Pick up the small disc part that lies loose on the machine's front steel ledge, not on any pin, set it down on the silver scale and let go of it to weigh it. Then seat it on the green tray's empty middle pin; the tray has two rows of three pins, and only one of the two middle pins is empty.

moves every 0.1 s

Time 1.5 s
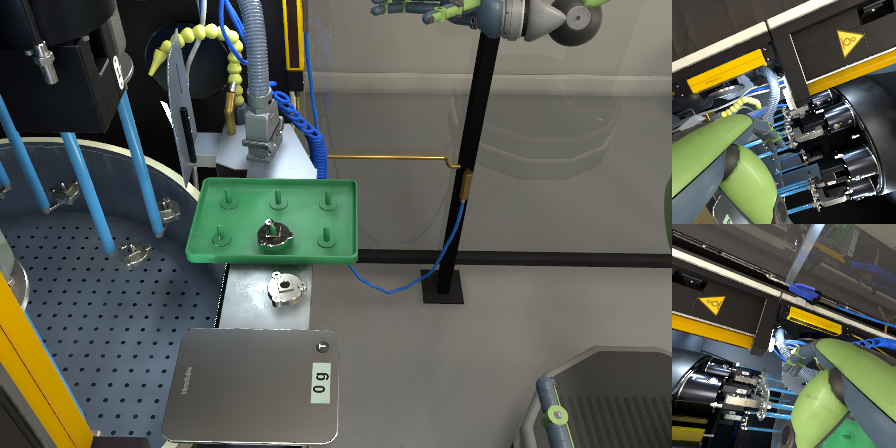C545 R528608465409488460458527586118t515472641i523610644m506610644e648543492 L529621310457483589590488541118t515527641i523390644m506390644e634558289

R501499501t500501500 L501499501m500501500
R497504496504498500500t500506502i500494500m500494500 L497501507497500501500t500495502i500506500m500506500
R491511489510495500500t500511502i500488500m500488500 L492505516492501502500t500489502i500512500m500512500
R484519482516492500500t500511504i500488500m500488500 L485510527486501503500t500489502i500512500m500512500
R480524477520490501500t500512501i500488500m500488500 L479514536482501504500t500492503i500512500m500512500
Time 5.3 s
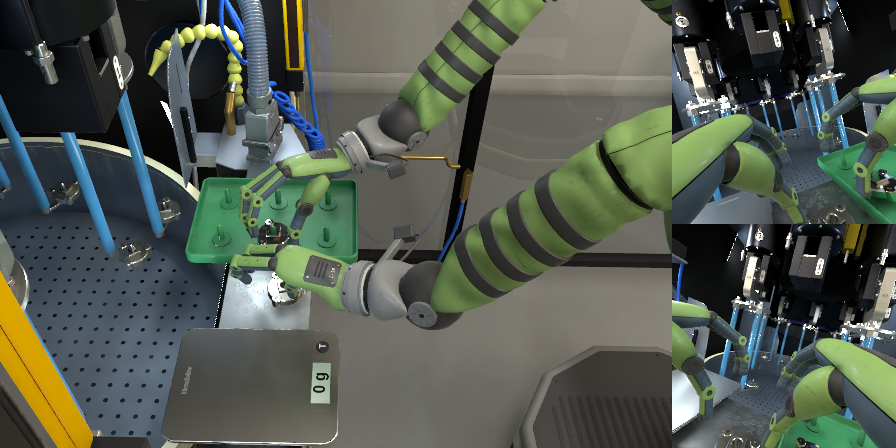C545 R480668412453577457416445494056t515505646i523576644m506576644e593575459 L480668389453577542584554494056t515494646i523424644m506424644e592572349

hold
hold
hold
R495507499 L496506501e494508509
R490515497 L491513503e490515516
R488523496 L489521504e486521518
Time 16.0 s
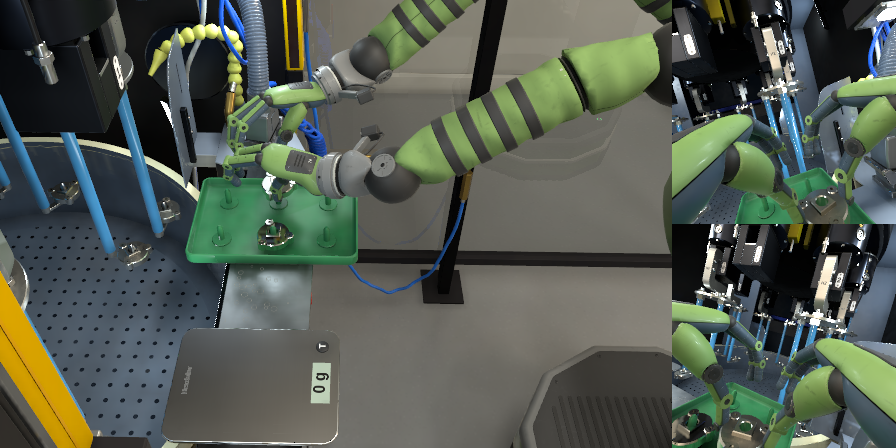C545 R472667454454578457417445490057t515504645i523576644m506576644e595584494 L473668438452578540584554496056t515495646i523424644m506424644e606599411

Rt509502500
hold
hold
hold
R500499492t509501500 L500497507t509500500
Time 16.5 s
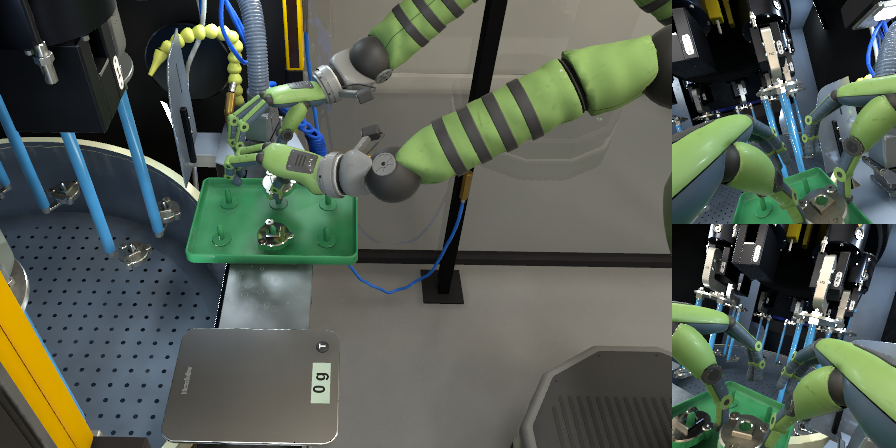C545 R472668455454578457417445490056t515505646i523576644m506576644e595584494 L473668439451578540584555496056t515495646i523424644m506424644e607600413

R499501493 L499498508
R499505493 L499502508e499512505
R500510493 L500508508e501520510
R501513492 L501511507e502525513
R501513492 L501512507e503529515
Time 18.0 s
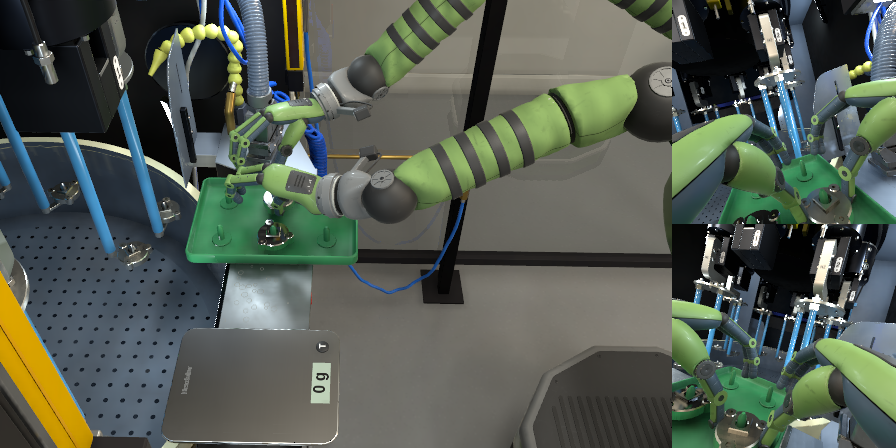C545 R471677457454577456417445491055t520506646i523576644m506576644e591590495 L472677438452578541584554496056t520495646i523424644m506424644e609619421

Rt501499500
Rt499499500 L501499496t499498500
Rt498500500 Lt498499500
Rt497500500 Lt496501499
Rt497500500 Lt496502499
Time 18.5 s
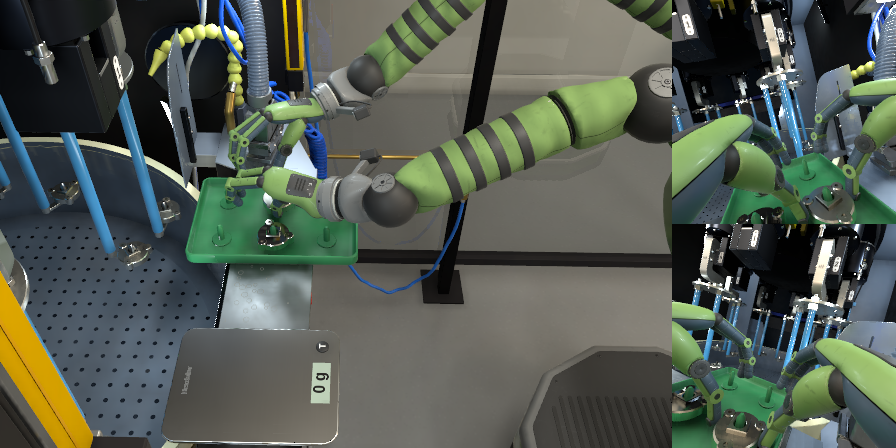C545 R471677458454577456417445491056t519505646i523576644m506576644e591591495 L472677437452577541584554496054t519492646i523424644m506424644e609619421

Rt497500500 Lt496502499
Rt497500500 Lt498502500
hold
L501499498
L501499497
hold
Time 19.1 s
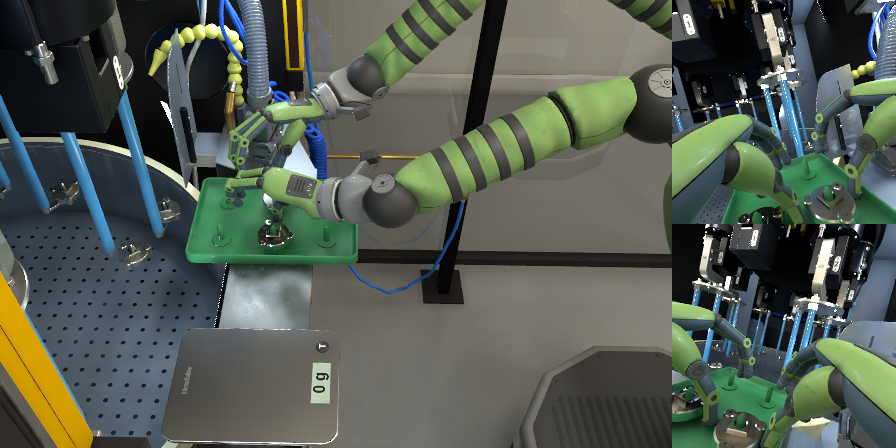C545 R471677457454577456417445492056t516505646i523576644m506576644e591591495 L472677437452577541584554496056t515495646i523424644m506424644e609619421

Rt498500500
hold
hold
R502485501t497494498i500506500m500506500 L501485499t500506499i500494500m500494500
R503471503t497487497i500512500m500511500 L503471499t500512498i500488500m500488500
R510457506t497479495i500516500m500516500 L511457497t500516497i500484500m500484500
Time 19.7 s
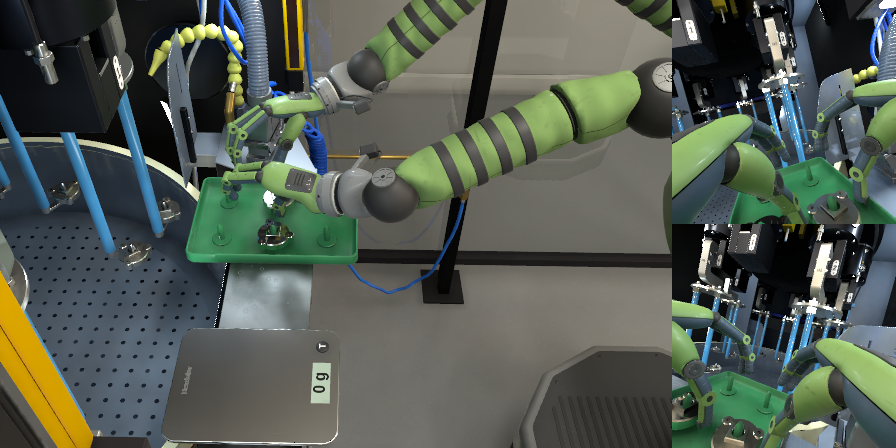C545 R471673458454577456417445492072t515497644i523585644m506585644e592589495 L472673437451577541584555497073t515503645i523415644m506415644e610617421

R520451510t498476497i500516500m500516500 L521452494t500515500i500484500m500484500
R531452512t501486497 L533452492t500510499
R540454514t502497500 L541455490t500505500
R544458515t501501500 L546459489t500505498
R545461515t501502501 L546462488
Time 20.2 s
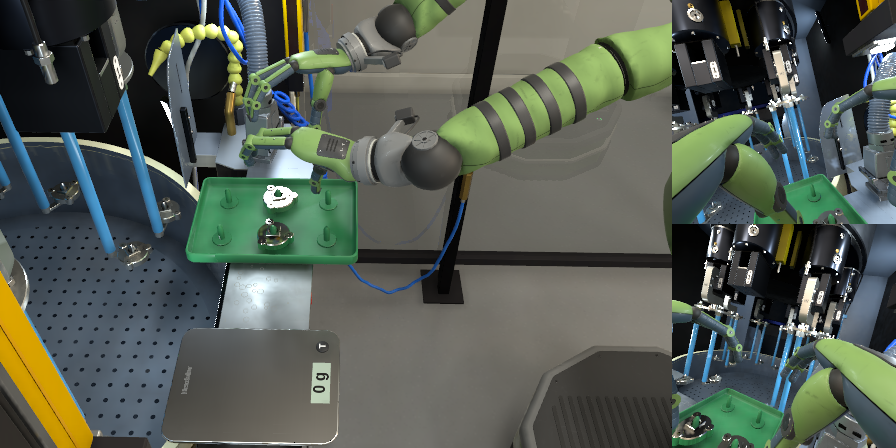C545 R482657463454577456417445492101t515482644i523598644m506598644e605573499 L484657434451577541584555497099t515516644i523402644m506402644e621601424

R541465514 L543466489
R537469512t500501499 L538470490
R531474510 L532475492t500500498
R525479508 L526479493
R517486505 L518486495t500499500
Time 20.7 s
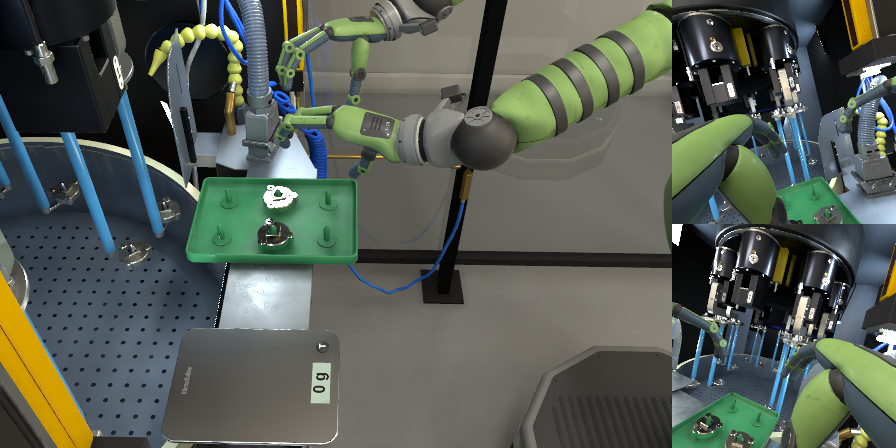C545 R497645468454577456417445492099t515484643i523598644m506598644e619562502 L499645430451577541584555497099t515516643i523402644m506402644e634590425

hold
hold
hold
hold
hold
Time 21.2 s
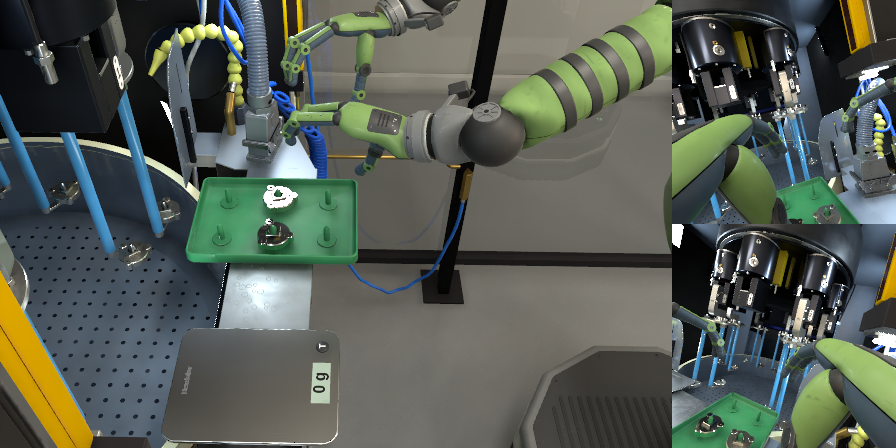C545 R498644468454577456417445492099t515484643i523598644m506598644e621560502 L500644429451577541584554496099t515516643i523402644m506402644e636588425

hold
R501498498
hold
hold
hold
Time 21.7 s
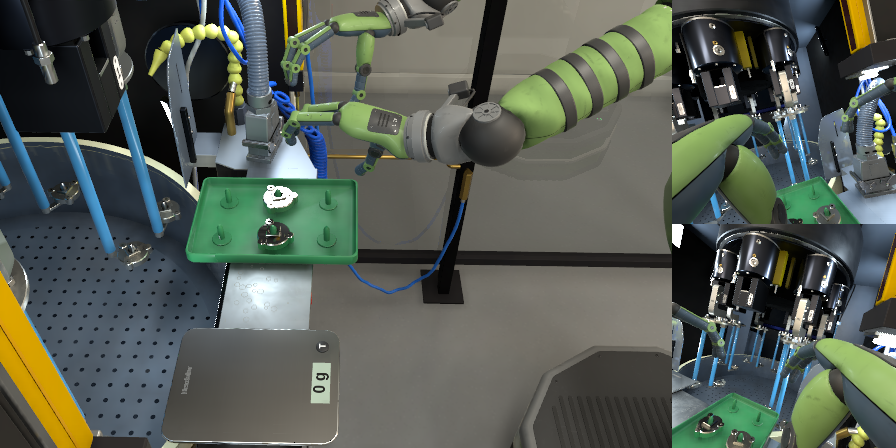C545 R498643468454577456417445492099t515484643i523598644m506598644e621560502 L500644429452577541584554496099t515516643i523402644m506402644e636588425

done
